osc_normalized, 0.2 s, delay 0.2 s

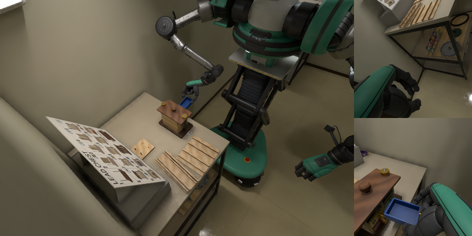R 318 -213 902, 52 6 -85, 11 -99 0, 24, tips 15 20 124, 15 73 125, 6 45 63, -10 42 56, -22 41 51. L 306 409 845, 0 0 -100, -80 60 0, 13, tips 15 -33 124, 24 -61 125, 7 -61 125, -10 -40 66, -21 -39 60. Base. Camera 862 297 1672, -41 -48 -78, -67 74 -9

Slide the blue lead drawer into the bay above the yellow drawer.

[0.053, 0.024, 0.005, -0.003, -0.003, 0.009, 0.81, 0.000, 0.000, 0.000, 0.000, 0.000, 0.000, 0.000, 0.000, 0.000, 0.000, 0.000, 0.000, 0.000, 0.000, 0.000, 0.000, 0.000, 0.000, 0.000, 0.000, 0.000, 0.73, 0.000, 0.000, 0.000, 0.000, 0.000, 0.000, 0.000, 0.000, 0.000, 0.000, 0.000, 0.000, 0.000, 0.000, 0.000, 0.000, 0.000, 0.000]
